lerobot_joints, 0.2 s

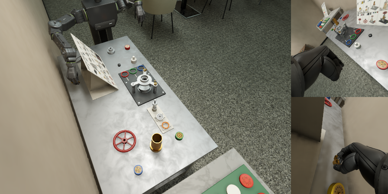R joints 108 46 -118 61 83 -54 45, 683 -414 49, 0 0 -100, 91 -41 1, 10, tips 12 26 104, 20 51 105, 6 47 104, -8 33 50, -17 33 45. L joints 149 53 -121 115 102 -68 47, 472 187 228, 0 0 -100, -98 20 0, 0, tips 18 -37 67, 15 -40 105, 5 -36 63, -8 -34 56, -19 -32 50. Torso joints 474. Base. Camera 1600 -359 916, -53 28 -80, 47 88 0
{"right_j1.pos": 108.0, "right_j2.pos": 45.7, "right_j3.pos": -118.4, "right_j4.pos": 60.7, "right_j5.pos": 82.8, "right_j6.pos": -53.9, "right_j7.pos": 44.8, "right_grip.pos": 13, "right_thumb_x.pos": 12.5, "right_thumb_y.pos": 26.2, "right_thumb_z.pos": 104.2, "right_index_x.pos": 20.0, "right_index_y.pos": 50.8, "right_index_z.pos": 105.5, "right_middle_x.pos": 5.5, "right_middle_y.pos": 46.9, "right_middle_z.pos": 104.5, "right_ring_x.pos": -8.1, "right_ring_y.pos": 33.3, "right_ring_z.pos": 49.8, "right_little_x.pos": -17.5, "right_little_y.pos": 32.8, "right_little_z.pos": 44.9, "left_j1.pos": 149.5, "left_j2.pos": 52.7, "left_j3.pos": -120.8, "left_j4.pos": 114.8, "left_j5.pos": 101.5, "left_j6.pos": -67.6, "left_j7.pos": 46.7, "left_grip.pos": 0, "left_thumb_x.pos": 17.8, "left_thumb_y.pos": -36.9, "left_thumb_z.pos": 67.4, "left_index_x.pos": 14.8, "left_index_y.pos": -39.9, "left_index_z.pos": 104.6, "left_middle_x.pos": 5.2, "left_middle_y.pos": -36.5, "left_middle_z.pos": 62.7, "left_ring_x.pos": -8.2, "left_ring_y.pos": -33.9, "left_ring_z.pos": 55.9, "left_little_x.pos": -18.9, "left_little_y.pos": -32.4, "left_little_z.pos": 49.9, "t1.pos": 474.2, "forward.pos": 0.0, "left.pos": 0.0, "turn_left.pos": 0.0}

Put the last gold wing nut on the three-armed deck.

{"right_j1.pos": 110.7, "right_j2.pos": 48.5, "right_j3.pos": -113.6, "right_j4.pos": 59.1, "right_j5.pos": 89.3, "right_j6.pos": -56.3, "right_j7.pos": 27.4, "right_grip.pos": 0, "right_thumb_x.pos": 14.1, "right_thumb_y.pos": 35.0, "right_thumb_z.pos": 101.8, "right_index_x.pos": 18.5, "right_index_y.pos": 43.2, "right_index_z.pos": 102.8, "right_middle_x.pos": 5.5, "right_middle_y.pos": 44.1, "right_middle_z.pos": 103.3, "right_ring_x.pos": -8.1, "right_ring_y.pos": 33.9, "right_ring_z.pos": 48.5, "right_little_x.pos": -17.5, "right_little_y.pos": 33.8, "right_little_z.pos": 43.2, "left_j1.pos": 149.5, "left_j2.pos": 52.7, "left_j3.pos": -120.8, "left_j4.pos": 114.8, "left_j5.pos": 101.5, "left_j6.pos": -67.6, "left_j7.pos": 46.7, "left_grip.pos": 0, "left_thumb_x.pos": 18.3, "left_thumb_y.pos": -36.9, "left_thumb_z.pos": 68.0, "left_index_x.pos": 14.8, "left_index_y.pos": -39.8, "left_index_z.pos": 104.8, "left_middle_x.pos": 5.0, "left_middle_y.pos": -36.5, "left_middle_z.pos": 63.0, "left_ring_x.pos": -8.3, "left_ring_y.pos": -33.6, "left_ring_z.pos": 55.8, "left_little_x.pos": -18.7, "left_little_y.pos": -32.7, "left_little_z.pos": 50.3, "t1.pos": 474.3, "forward.pos": 0.1, "left.pos": -0.1, "turn_left.pos": 0.0}
